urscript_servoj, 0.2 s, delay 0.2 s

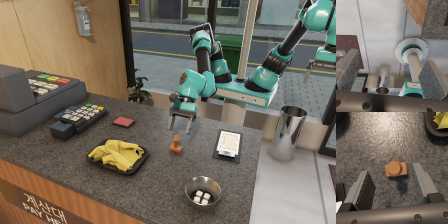R joints -21 67 59 -51 29 44, 903 45 952, 63 11 -77, 18 -98 1, 60. L joints 4 30 70 -20 79 0, 657 448 1147, 0 0 -100, 0 -100 0, 94. Camera 1500 394 1423, -72 -48 -50, -55 83 -1
servoj([-0.3710, 1.1761, 1.0223, -0.8924, 0.5063, 0.7665]) # right
rq_move(91) # right
servoj([0.0709, 0.5182, 1.2220, -0.3551, 1.3874, -0.0080]) # left
rq_move(0) # left

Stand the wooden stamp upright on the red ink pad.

servoj([-0.3606, 1.2276, 0.9516, -0.8631, 0.5112, 0.7259]) # right
rq_move(114) # right
